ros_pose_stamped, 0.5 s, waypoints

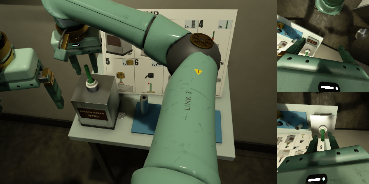R 526 -122 234, 0 0 -100, 0 100 0, 35. L 346 -39 337, 0 0 -100, 0 100 0, 110. Camera 74 -244 696, 61 -2 -79, -10 -99 -6
right_pose: {position: {x: 0.5265, y: -0.1219, z: 0.2338}, orientation: {x: -0.002, y: 1.000, z: 0.000, w: 0.000}}
right_gripper: {position: 0.0351}
left_pose: {position: {x: 0.3464, y: -0.0386, z: 0.3372}, orientation: {x: 0.000, y: -1.000, z: 0.000, w: 0.000}}
left_gripper: {position: 0.1100}

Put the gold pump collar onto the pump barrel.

right_pose: {position: {x: 0.5271, y: -0.1229, z: 0.2548}, orientation: {x: -0.064, y: 0.998, z: 0.000, w: 0.000}}
left_pose: {position: {x: 0.3466, y: -0.0386, z: 0.3370}, orientation: {x: 0.000, y: -1.000, z: 0.000, w: 0.000}}
